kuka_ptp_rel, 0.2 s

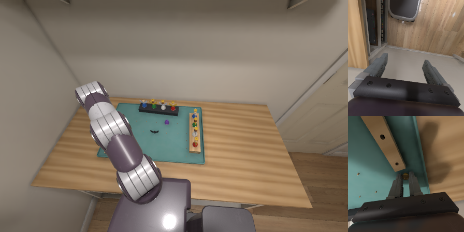R joints 49 55 21 70 -20 28 68, 361 -595 824, -4 -20 -98, 98 -18 0, 20. L joints -16 3 28 95 0 54 16, 404 88 1074, 0 0 -100, 0 100 0, 94. Torso joints 727. Base. Head -86 52. Camera -53 -77 1596, 4 -61 -79, -100 -7 0

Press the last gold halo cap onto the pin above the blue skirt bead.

R: PTP_REL {A1 0.02, A2 -0.66, A3 0.00, A4 0.45, A5 0.13, A6 0.19, A7 -0.17}
R: GRIP(11.9)
